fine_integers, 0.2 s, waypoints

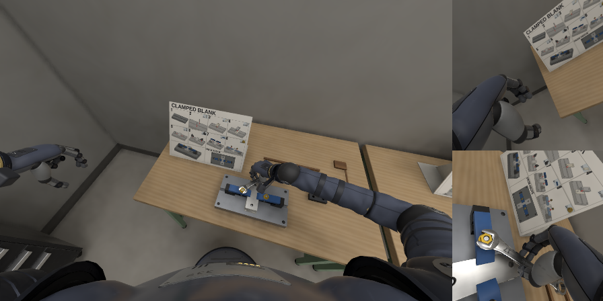R 457 -147 99, -1 -3 -100, 84 55 -2, 13, tips 15 32 124, 25 60 126, 7 59 126, -10 43 56, -22 42 51. L 352 430 364, 0 0 -100, -98 18 0, 49, tips 15 -15 124, 24 -78 125, 6 -79 125, -10 -40 66, -21 -39 60. Base. Camera 126 -1 772, 59 -1 -80, -1 -100 0
45741,-14670,9925,14887,27579,-385,1260,1535,3193,12400,2476,6017,12561,659,5890,12621,-980,4255,5574,-2193,4201,5114,35202,42968,36389,20150,-24076,51,4884,1492,-1455,12440,2350,-7817,12542,642,-7862,12509,-970,-4043,6613,-2138,-3882,5950,0,0,0

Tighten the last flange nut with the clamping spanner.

44863,-15133,9971,16143,26876,-375,31,1826,4669,11904,2273,5103,12258,560,4622,11983,-990,4275,5547,-2159,4202,5115,35073,42927,36444,20119,-24102,61,4907,1497,-1463,12441,2343,-7814,12533,637,-7841,12504,-974,-4056,6559,-2116,-3863,5968,-9,-1,-1
